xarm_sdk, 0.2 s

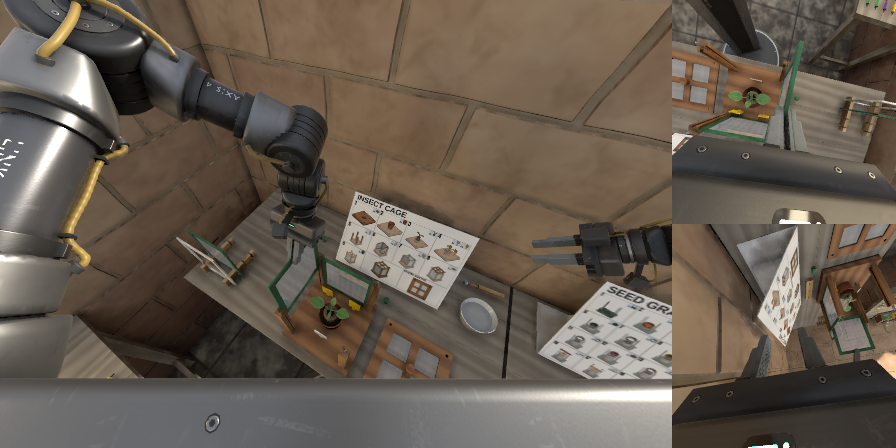R 407 -489 364, 35 62 -70, -87 50 1, 38. L 389 98 366, -30 17 -94, 50 87 0, 4. Base. Head 0 52. Camera 126 0 830, 62 0 -79, 0 -100 0
right.set_servo_cartesian([407.1, -489.3, 363.7, 179.6, 45.3, -120.2])
right.set_gripper_position(297)
left.set_servo_cartesian([389.2, 98.1, 365.8, -179.9, -20.5, 149.9])
left.set_gripper_position(32)
base.move(0.0, 0.0, 0.0)
head.move(0.0, 51.9)

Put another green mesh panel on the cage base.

right.set_servo_cartesian([407.0, -489.1, 363.8, 179.6, 45.2, -120.2])
left.set_servo_cartesian([388.2, 97.9, 327.8, -180.0, -20.3, 150.0])
left.set_gripper_position(1)
base.move(0.1, 0.0, 0.0)
